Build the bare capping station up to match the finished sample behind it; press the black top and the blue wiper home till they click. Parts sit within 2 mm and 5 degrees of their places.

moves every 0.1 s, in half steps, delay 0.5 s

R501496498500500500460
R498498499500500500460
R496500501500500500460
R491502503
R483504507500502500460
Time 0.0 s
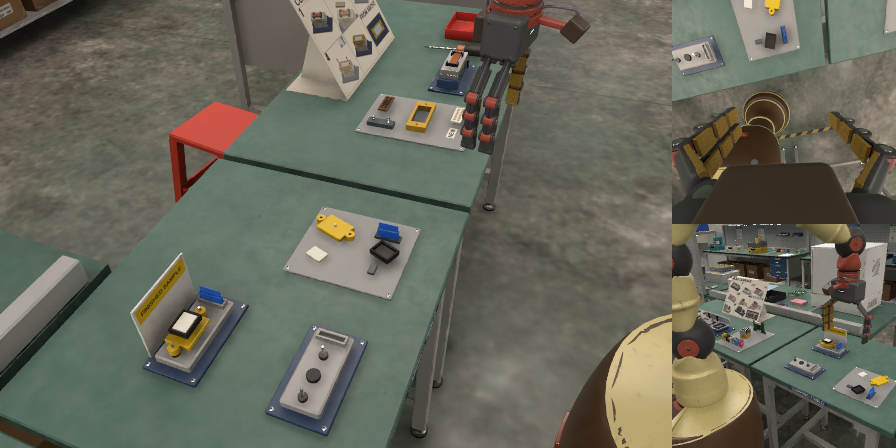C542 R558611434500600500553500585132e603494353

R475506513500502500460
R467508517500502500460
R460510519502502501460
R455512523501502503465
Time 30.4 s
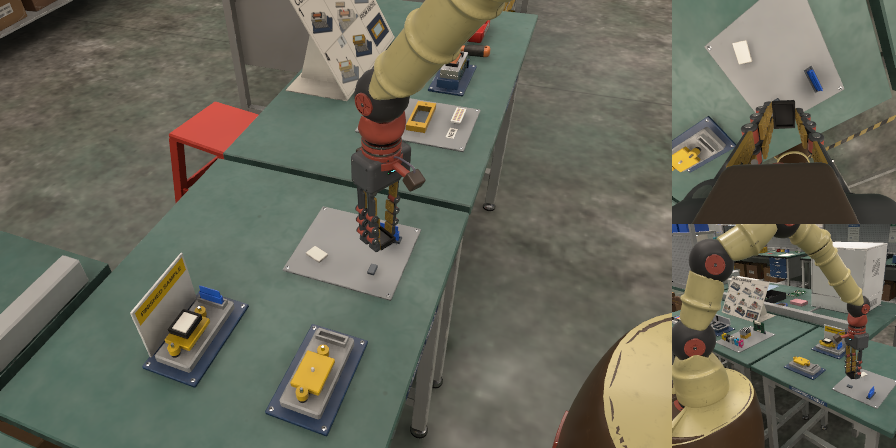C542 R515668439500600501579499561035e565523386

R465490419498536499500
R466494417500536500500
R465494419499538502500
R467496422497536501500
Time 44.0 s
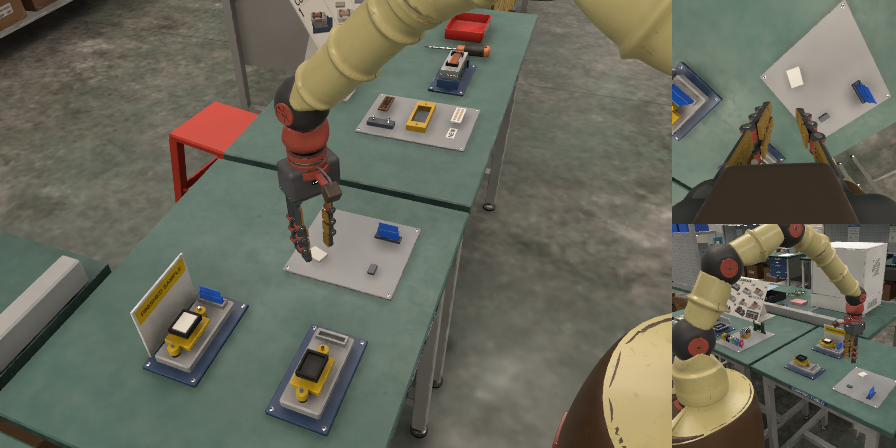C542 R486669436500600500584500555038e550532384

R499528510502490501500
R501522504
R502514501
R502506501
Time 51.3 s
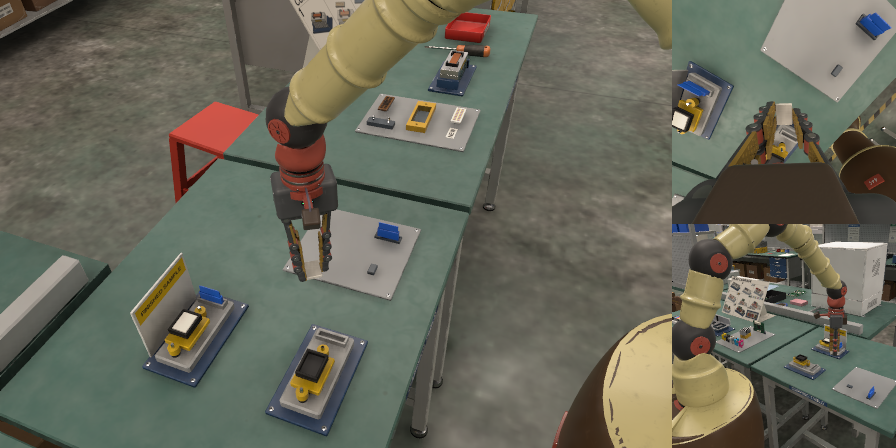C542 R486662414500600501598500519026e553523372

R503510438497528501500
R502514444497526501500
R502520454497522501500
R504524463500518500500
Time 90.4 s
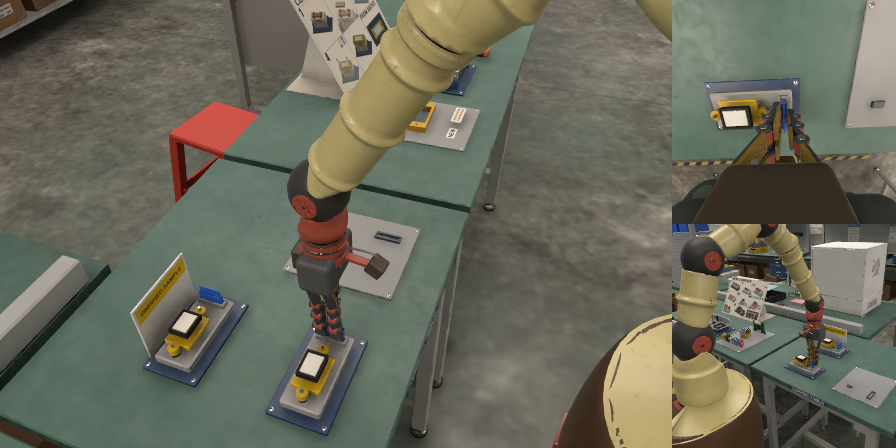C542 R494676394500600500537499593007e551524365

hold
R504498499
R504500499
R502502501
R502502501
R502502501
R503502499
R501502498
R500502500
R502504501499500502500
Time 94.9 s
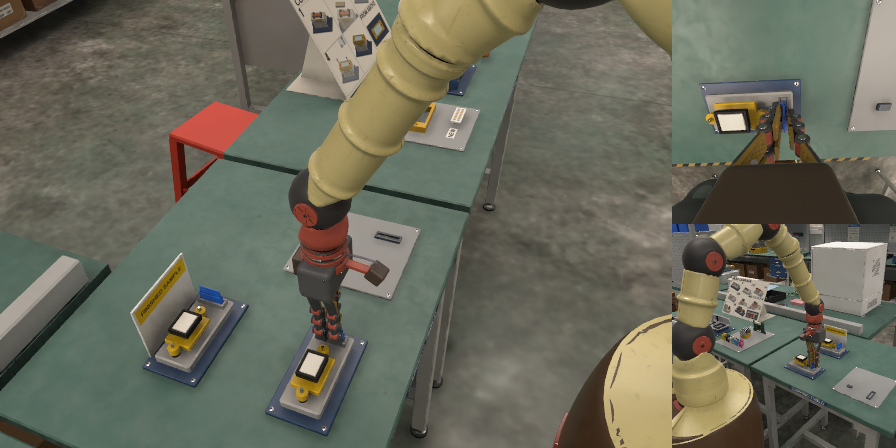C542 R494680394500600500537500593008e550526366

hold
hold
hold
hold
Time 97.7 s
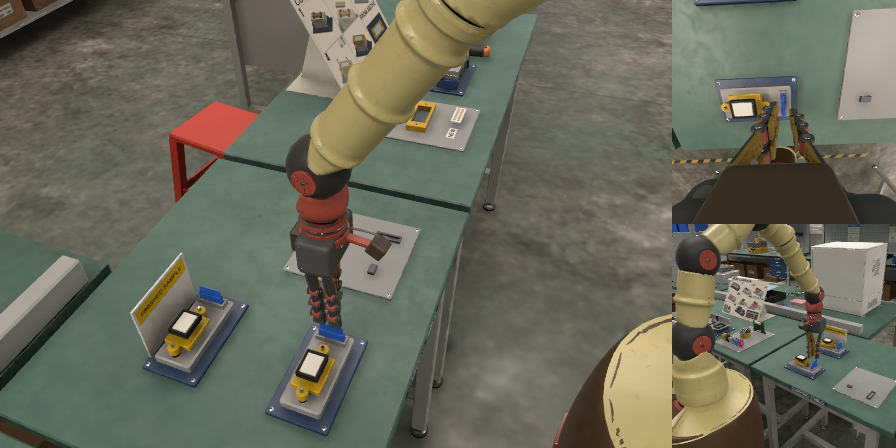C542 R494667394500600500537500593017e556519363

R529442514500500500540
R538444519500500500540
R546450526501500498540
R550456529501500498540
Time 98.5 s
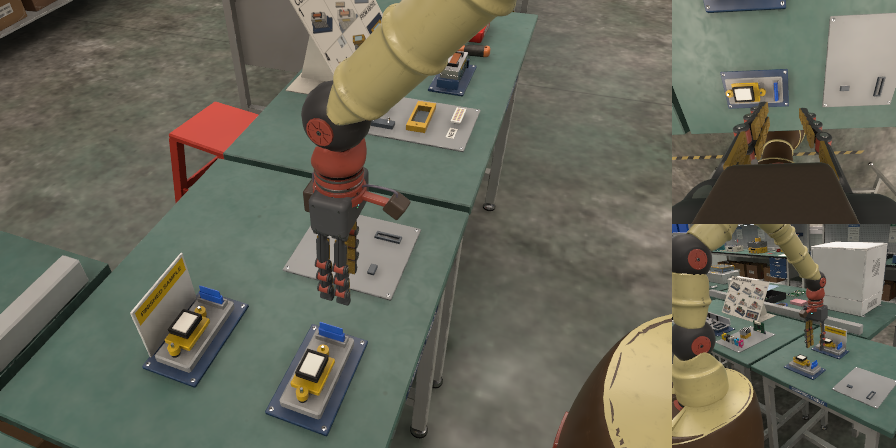C542 R500650398499600501537500593054e567510360

R527490513501500498540
R518494508500500500540
R509496505500500500538
hold
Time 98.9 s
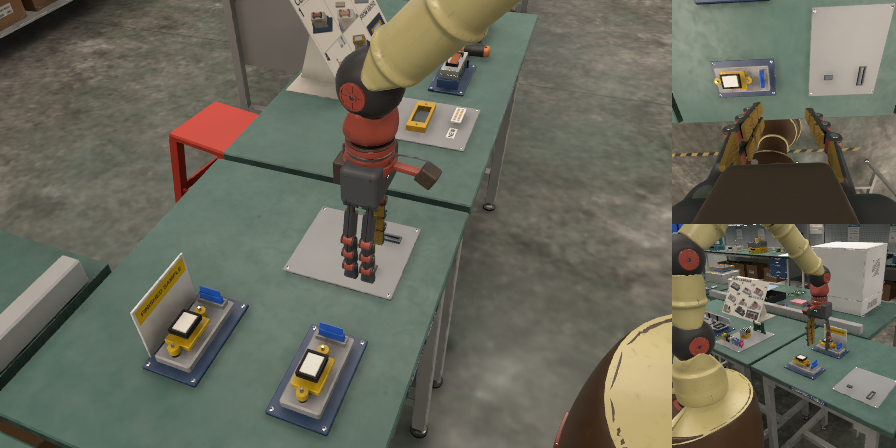C542 R510644404499600501537500593072e576506359

R502496501
hold
hold
hold
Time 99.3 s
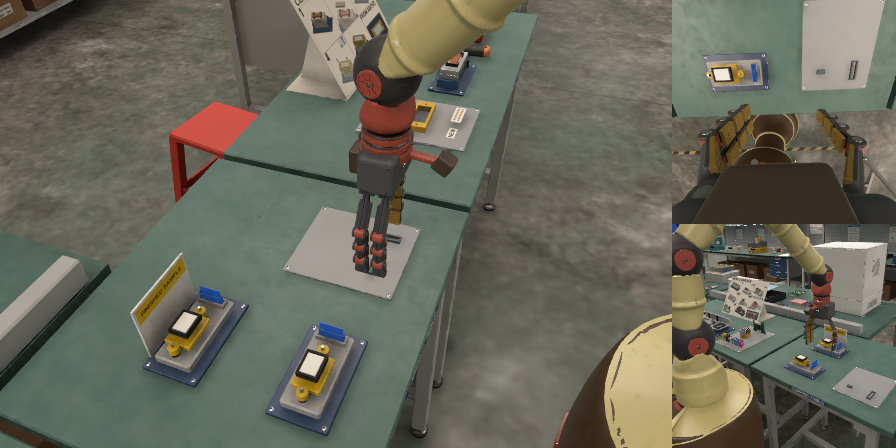C542 R515643406499600500536500593107e579504359

hold
hold
hold
hold
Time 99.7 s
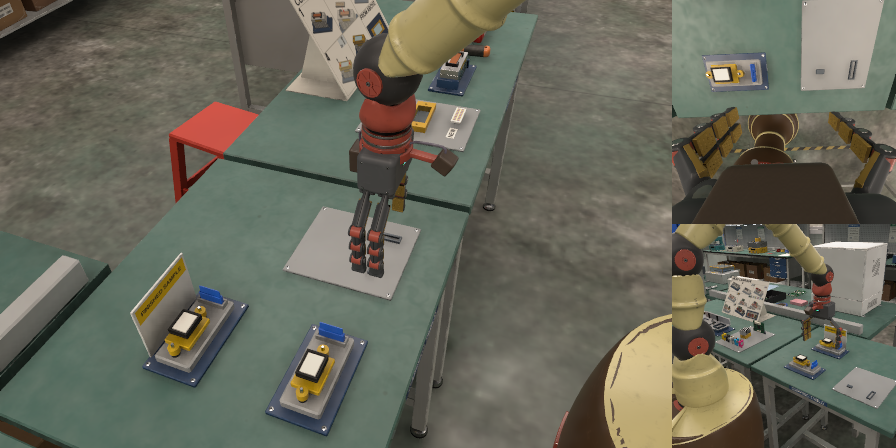C542 R515642407500600501536500593132e579504359

hold
hold
hold
hold
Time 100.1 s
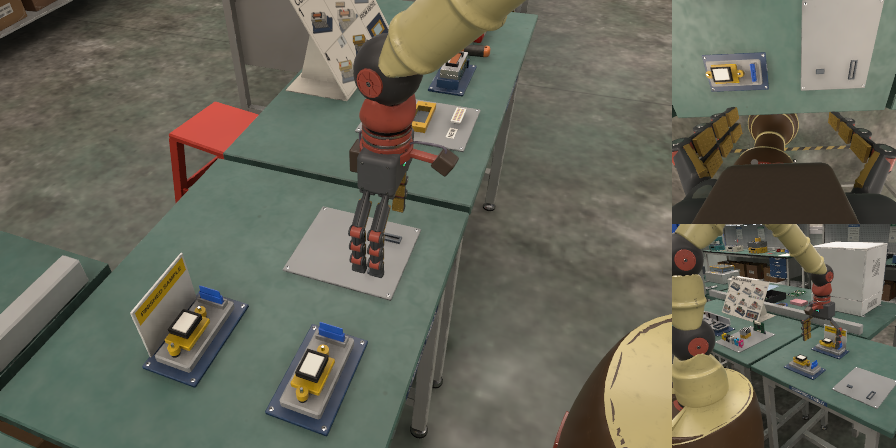C542 R515642407500600501536500593132e579504359

hold
hold
hold
hold
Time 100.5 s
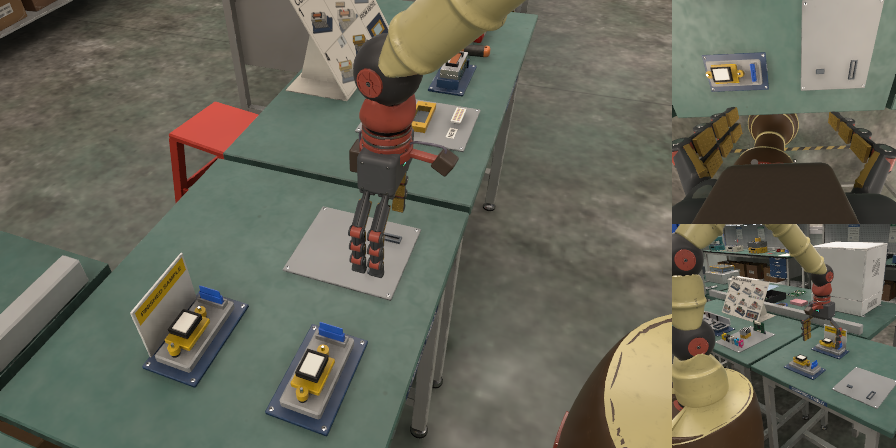C542 R515642407500600501536500593132e579504359

done
